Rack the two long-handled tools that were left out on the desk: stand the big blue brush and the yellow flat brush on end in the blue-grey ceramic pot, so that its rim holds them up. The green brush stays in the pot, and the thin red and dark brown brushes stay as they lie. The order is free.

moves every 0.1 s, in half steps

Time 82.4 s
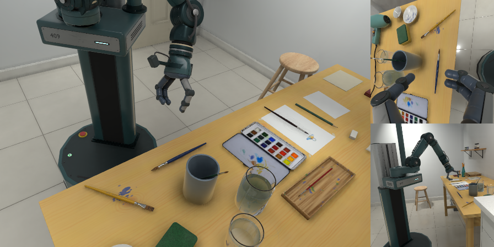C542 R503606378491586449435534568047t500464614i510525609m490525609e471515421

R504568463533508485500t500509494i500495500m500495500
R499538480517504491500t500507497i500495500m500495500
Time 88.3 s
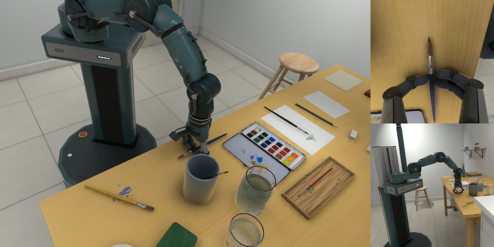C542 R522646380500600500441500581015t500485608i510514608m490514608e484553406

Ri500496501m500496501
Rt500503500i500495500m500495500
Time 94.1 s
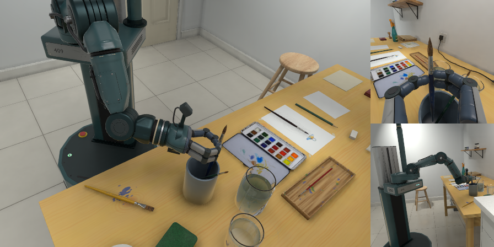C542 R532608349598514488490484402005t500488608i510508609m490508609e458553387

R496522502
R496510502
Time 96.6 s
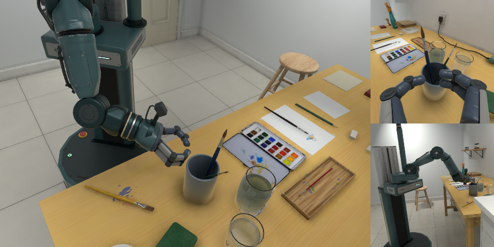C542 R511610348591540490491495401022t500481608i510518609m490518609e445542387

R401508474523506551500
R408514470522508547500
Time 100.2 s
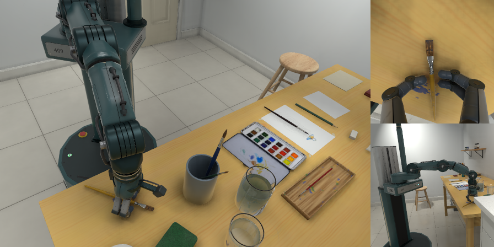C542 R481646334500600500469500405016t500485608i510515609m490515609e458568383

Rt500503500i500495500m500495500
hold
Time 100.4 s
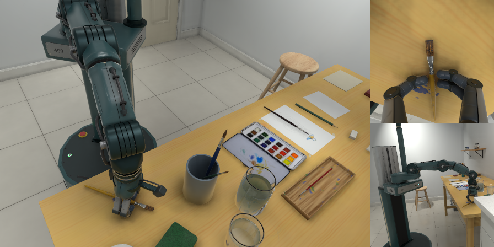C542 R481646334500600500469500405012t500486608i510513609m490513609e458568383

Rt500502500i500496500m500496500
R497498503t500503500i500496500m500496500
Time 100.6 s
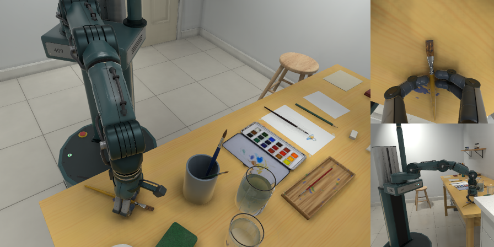C542 R481646334500600500469500405008t500488608i510510609m490510609e458568383

Rt500503500i500496500m500496500
R497496503t500501500i500496500m500496500
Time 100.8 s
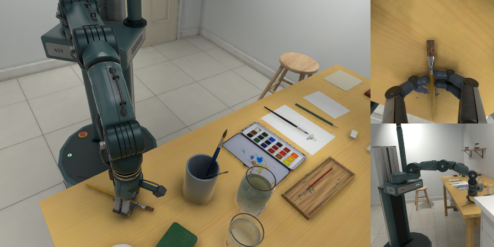C542 R481646334500600500469500405005t500489608i510509609m490509609e458568383

Ri500500499m500499500
R499494504t500502498i500499499m500499499
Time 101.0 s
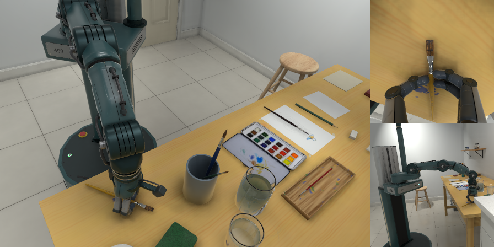C542 R481646334500600500469500405005t500488608i510508609m490508609e458568383

R500492503t500503498
Rt500504498i500497499m500498498
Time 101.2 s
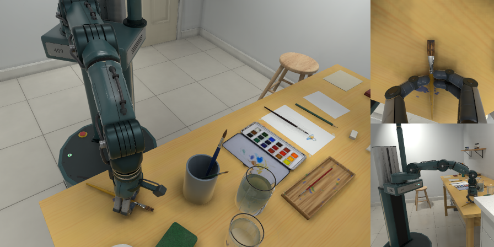C542 R481645334500600500469500405004t500490607i510508609m490508609e458567383

R497496503m500498499
Rm500497499
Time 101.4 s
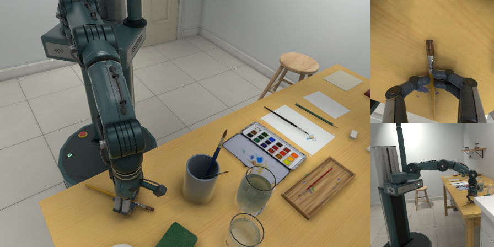C542 R481645334500600500469500405003t500490608i510507609m490508609e458567383

hold
hold
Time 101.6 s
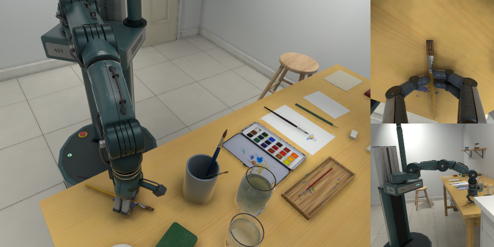C542 R481645334500600500469500405003t500490608i510507609m490508609e458567383

hold
hold
R497498506
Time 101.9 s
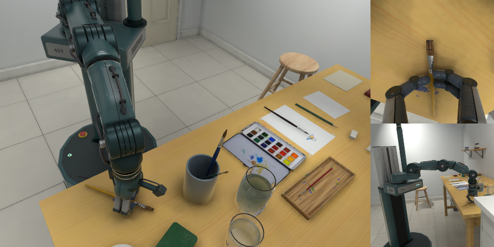C542 R481645334500600500469500405003t500490608i510507609m490508609e458567383

hold
hold
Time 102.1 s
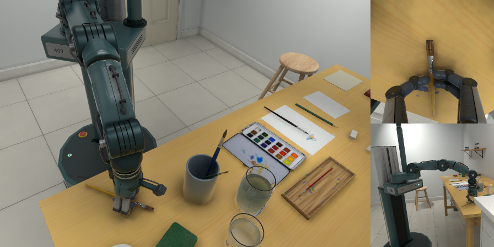C542 R481645334500600500469500405003t500490608i510507609m490508609e458566383

R497498503
hold
R497496503
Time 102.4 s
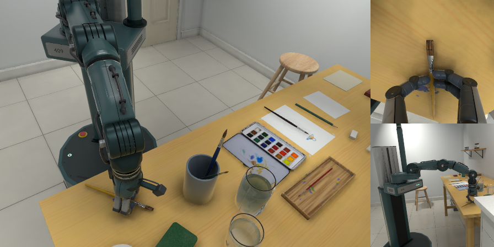C542 R481645334500600500469500405003t500490608i510507609m490508609e458567383

R497490503
R499482504
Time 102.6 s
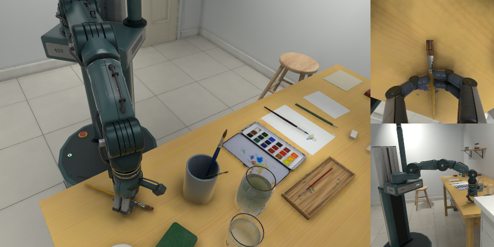C542 R481644334500600500469500405003t500490608i510507609m490508609e458566383

R499470504497500497500
R499460504497500494500
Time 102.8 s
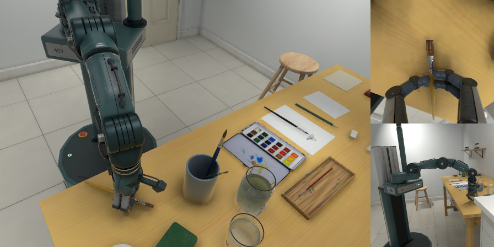C542 R481641334501600500469500405003t500490608i510507609m490508609e458563383

R502448504495502487500
R504438504494502480500
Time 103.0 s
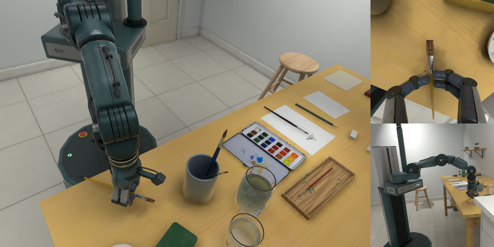C542 R482635334507600497468500405003t500490608i510507609m490508609e456557384

R510422504490504472500
R516410504487506464500
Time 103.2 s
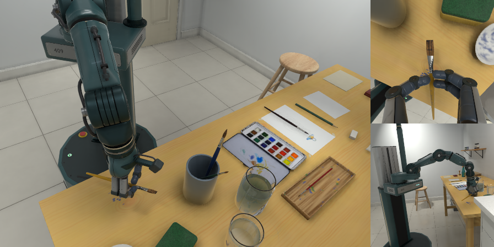C542 R484626334518598493466500406003t500490608i510507609m490508609e453548386

R520404505486506457500
R524406506484506453500
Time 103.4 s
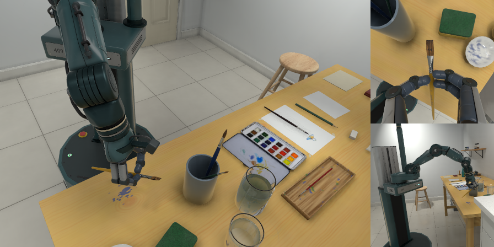C542 R486616334533593487464500407003t500490608i510507609m490508609e449539389

R526414505484506450500
R527422503485506451500
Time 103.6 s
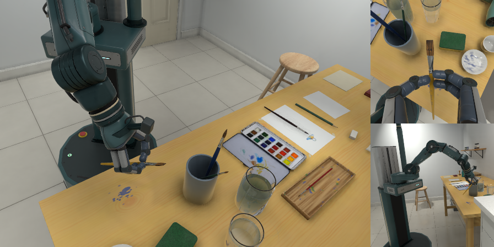C542 R490607334549585481462501408003t500490608i510507609m490507609e444532393

R527432503487506455500
R527442503488504457500
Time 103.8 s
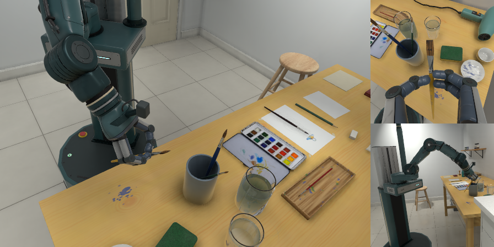C542 R493600335562575476460503408003t500490608i510507609m490507609e440529395

R527448503490504458500
R528450502490504458500
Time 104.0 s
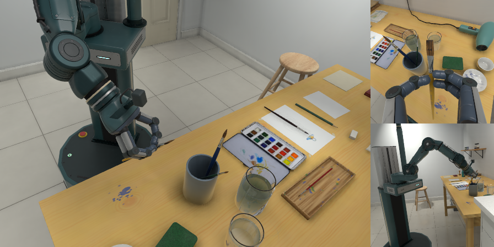C542 R497594335572564472459506409003t500490608i510507609m490507609e437528396

R531450502490504458500
R533452503490502455500
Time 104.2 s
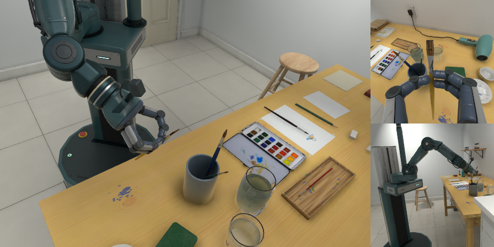C542 R500589335580551469459509409003t500490608i510507609m490507609e436527397

R538456503488502451500
R544458503487502447500
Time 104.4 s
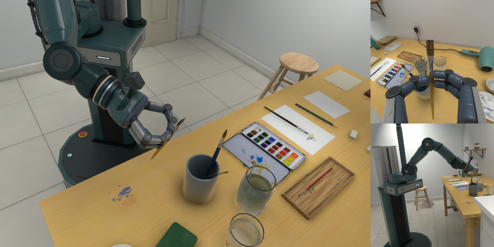C542 R505584335588534467461513409003t500490608i510507609m490507609e436528396

R545466501488504448500
R545476501487502452500
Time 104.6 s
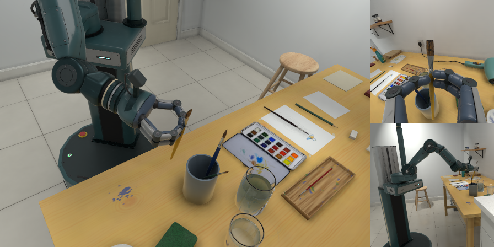C542 R510581335592516465462516409003t500490608i510507609m490507609e438531394

R538488503489502462500
R527498503495502473500
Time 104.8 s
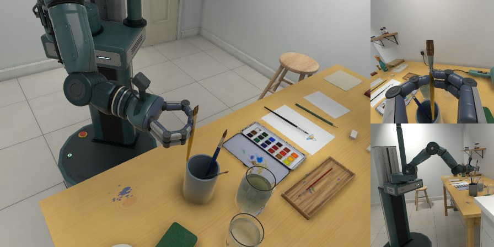C542 R514580335593504464464517408003t500490608i510507609m490507609e442535392

R516500504497500486500
hold
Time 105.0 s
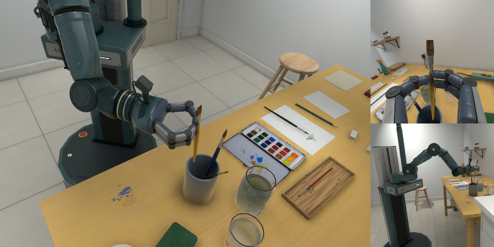C542 R516580335593500464465518408003t500490608i510507609m490507609e444537391

hold
hold
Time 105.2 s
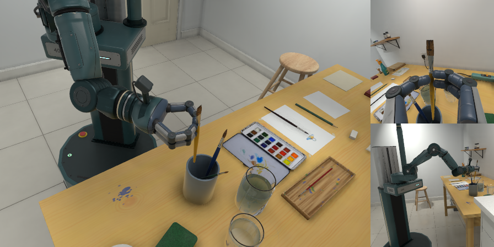C542 R515580335593500464465518408003t500490608i510507609m490507609e444538391

R511514500499500499500
R524534498
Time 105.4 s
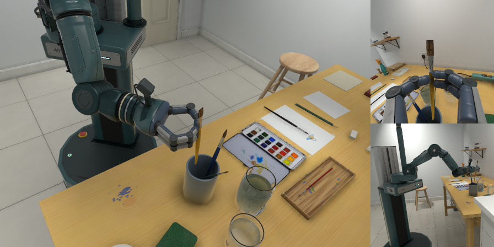C542 R517582334593499464465518408003t500490608i510507609m490507609e445539390

R524560500
R514578505
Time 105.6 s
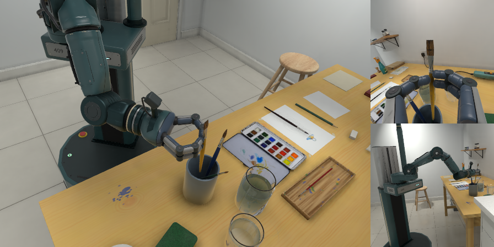C542 R520590334593499464465518408003t500490608i510507609m490507609e448544388

R506588508
R505588510
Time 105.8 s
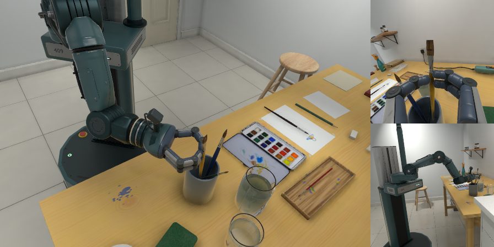C542 R521599335593499464465518408003t500490608i510507609m490507609e450551385

R502574507
R499556507
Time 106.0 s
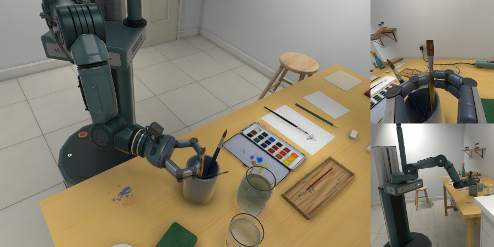C542 R521607335593499464465518408003t500490608i510507609m490507609e452558384

R499538507
R500522506
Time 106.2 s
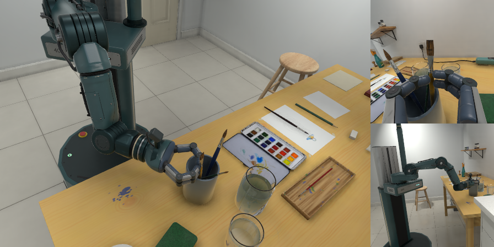C542 R521611336593499464465518408003t500490608i510507609m490507609e453562383

R499510504
hold
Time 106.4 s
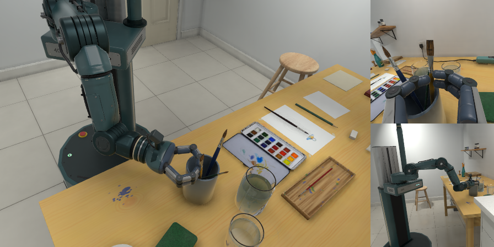C542 R521612336593499464465518408003t500490608i510507609m490507609e453563383

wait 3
Rm500498499
Rt500501500i500499500m500499500
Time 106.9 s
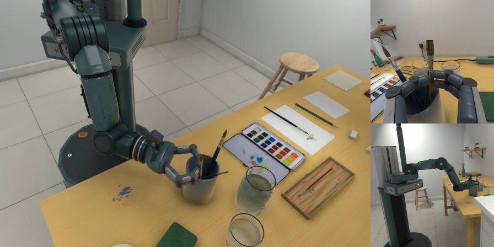C542 R521612336593499464465518408003t500490608i510507609m490507609e453563383

Rt500499500i500501500m500501500
Rt500498500i500502500m500502500
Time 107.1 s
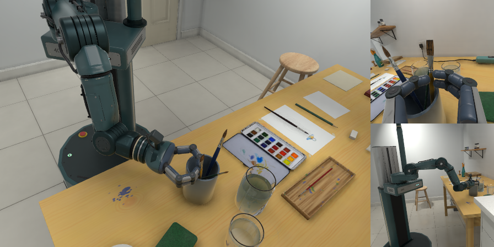C542 R521612336593499464465518408004t500489608i510508609m490508609e453563383

Rt500496500i500504500m500504500
Rt500492500i500509500m500509500
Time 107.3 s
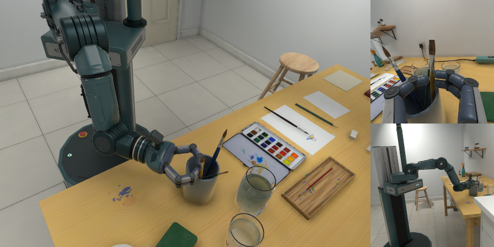C542 R521612336593499464465518408009t500487608i510510609m490510609e453563383

Rt500486500i500516500m500516500
hold
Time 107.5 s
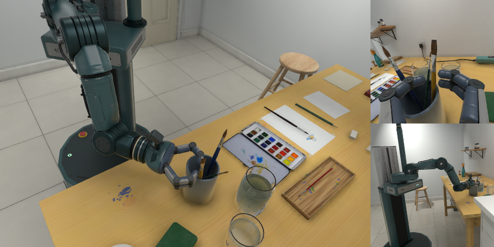C542 R521612336593499464465518408026t500479608i510519609m490519609e453563383

Rm500509500
Ri500504500
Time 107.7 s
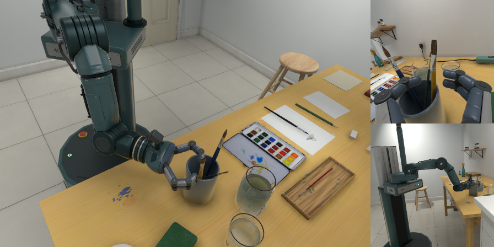C542 R521612336593499464465518408035t500475608i510524609m490524609e453563383

hold
hold
hold
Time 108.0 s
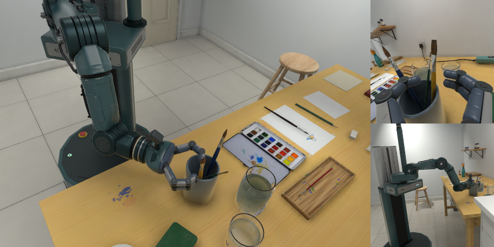C542 R521612336593499464465518408037t500474608i510525609m490525609e453563383

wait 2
R490496505
R482496508
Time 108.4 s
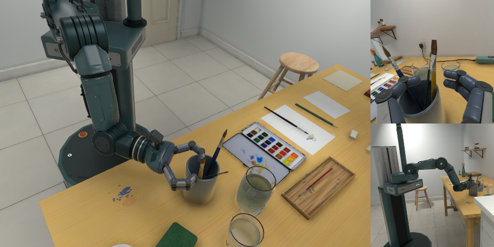C542 R520612336593499464465518408037t500474608i510525609m490525609e452562383

R467496515
R453492522
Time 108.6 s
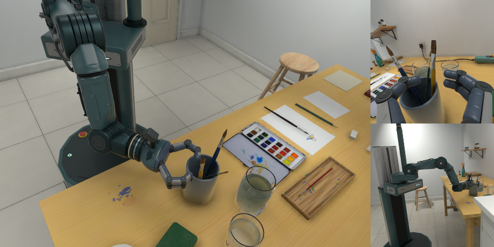C542 R517611337593499464464518408037t500474608i510525609m490525609e451561383

R433484528
R423474533
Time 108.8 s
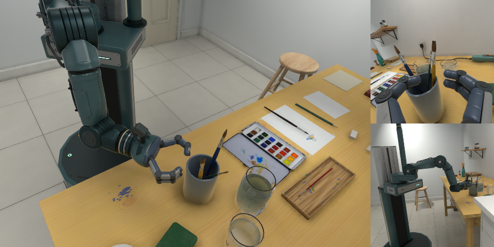C542 R510610340593499464464518408037t500474608i510525609m490525609e447558382

R421460533
R430448531
